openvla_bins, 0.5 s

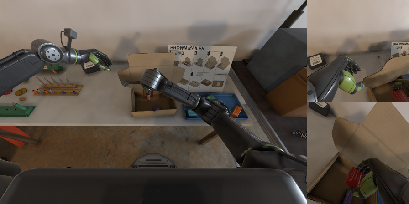R -27 -52 593, 0 57 82, -3 -82 57, 51, tips 14 13 124, 22 78 125, 4 79 125, -12 79 122, -28 74 109. L -226 -184 531, 64 40 66, 8 82 -57, 33, tips 15 -23 124, 21 -70 126, 4 -70 125, -12 -70 122, -28 -72 109. Base. Head 0 55. Camera 1300, 0 -57 -82

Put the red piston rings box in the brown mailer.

87 157 169 129 122 120 96 128 128 128 128 128 128 128 128 128 128 128 128 128 128 128 128 128 128 128 128 128 86 128 128 128 128 128 128 128 128 128 128 128 128 128 128 128 128 128 128 128 128
